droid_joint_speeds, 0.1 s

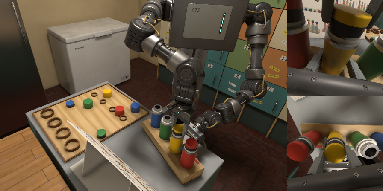R joints 88 11 -109 80 -70 1 22, 552 -107 950, 0 0 -100, -67 -74 0, 50. L joints 27 8 -59 73 -11 -10 27, 551 -105 855, 51 -78 -37, -84 -55 0, 58. Torso joints 854. Base. Camera 1185 -211 1550, -82 -7 -57, -11 99 3

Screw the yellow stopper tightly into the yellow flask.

[-0.10, 0.04, 0.26, -0.04, -0.22, -0.13, 1.98, 0.63, 0.00, 0.01, 0.01, 0.05, -0.01, -0.04, 0.02, 0.57, -0.014, 0.000, 0.000, 0.00]
